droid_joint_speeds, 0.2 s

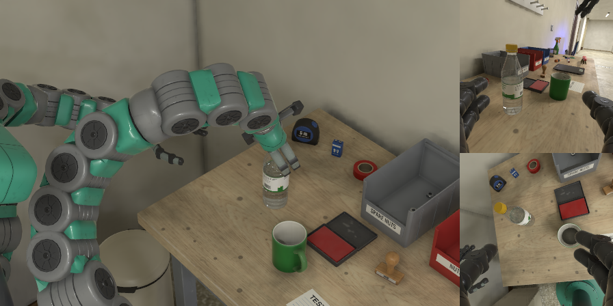R joints 61 -9 -26 23 79 33 76, 505 -282 341, 52 -1 -86, -54 -78 -32, 91, tips 0 -55 145, 12 52 147, -12 52 147. L joints -16 12 29 21 38 26 -32, 616 -23 180, -1 -100 -5, -100 0 1, 110, tips 0 63 146, 12 -64 147, -12 -64 147. Camera -618 -692 1362, 69 31 -65, 40 -92 -2

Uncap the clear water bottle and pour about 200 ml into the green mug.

[0.20, 0.17, -0.02, -0.34, -0.12, 0.08, 1.32, 0.33, 0.000, 0.000, 0.000, 0.000, -0.010, 0.000, 0.000, -0.010, 0.000, -0.50, 0.16, 0.02, -0.15, 0.32, 0.05, -0.14, 0.18, 0.000, 0.001, -0.002, 0.000, -0.008, -0.001, 0.000, -0.008, -0.001]
